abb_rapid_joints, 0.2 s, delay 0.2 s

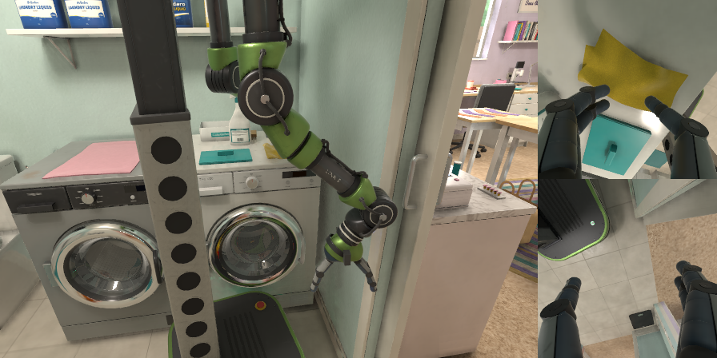R joints 21 -6 57 0 -86 0, 253 -287 731, 7 -3 -100, 94 -34 8, 126, tips 0 -75 146, 12 74 147, -12 74 147. L joints 47 -4 93 27 -112 52, 323 430 929, -1 9 -100, 8 -99 -9, 48, tips 0 33 145, 12 -32 147, -12 -32 147. Torso joints 838. Base. Camera -101 -761 1282, 29 87 -41, 95 -33 -2
T_ROB_R: MoveAbsJ [20.6,-6.0,56.7,-0.5,-86.2,-0.4], vmax, fine, tool0;
T_ROB_R: g_MoveTo 126.1;
T_ROB_R: Set_thumb [0.0,-74.9,145.6];
T_ROB_R: Set_index [11.5,73.7,146.7];
T_ROB_R: Set_middle [-11.5,73.7,146.7];
T_ROB_L: MoveAbsJ [47.5,-4.0,92.5,26.8,-111.7,51.7], vmax, fine, tool0;
T_ROB_L: g_MoveTo 47.8;
T_ROB_L: Set_thumb [0.0,32.9,145.3];
T_ROB_L: Set_index [11.5,-31.9,146.6];
T_ROB_L: Set_middle [-11.5,-32.1,146.6];
Set_torso [837.5];
Set_base [0.0,0.0,0.0];

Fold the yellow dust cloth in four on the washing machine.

T_ROB_R: Set_index [11.5,73.6,146.8];
T_ROB_R: Set_middle [-11.5,73.6,146.8];
T_ROB_L: MoveAbsJ [45.9,0.1,82.2,21.5,-112.9,37.1], vmax, fine, tool0;
T_ROB_L: g_MoveTo 48.1;
T_ROB_L: Set_thumb [0.0,33.3,145.3];
T_ROB_L: Set_index [11.5,-32.3,146.5];
T_ROB_L: Set_middle [-11.5,-32.2,146.5];
Set_base [0.2,-0.1,0.0];
